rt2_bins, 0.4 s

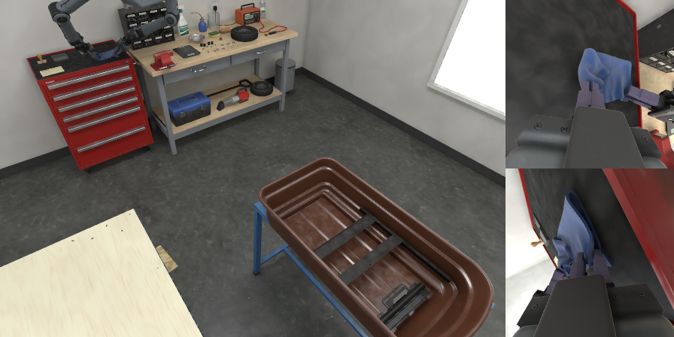R 498 -7 988, 60 48 -64, -50 -40 -77, 18. L 552 151 1021, 43 -61 -67, -44 -79 44, 4. Base. Camera -1779 1496 2049, 40 -62 -68, -84 -55 0

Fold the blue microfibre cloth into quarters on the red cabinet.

0 122 116 128 124 133 152 207 128 128 128 128 128 128 255 128 128 128
